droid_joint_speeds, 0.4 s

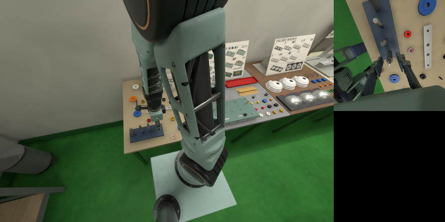R joints -37 18 -17 142 13 22 98, 304 104 95, -1 -1 -100, 100 0 -1, 46. Torso joints 380. Base. Camera -11 119 704, 54 -13 -83, -23 -97 0

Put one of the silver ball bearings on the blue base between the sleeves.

[-0.13, -0.28, -0.17, -0.08, -0.24, 0.35, 0.19, 0.67, 0.000, 0.000, 0.000, 0.000]
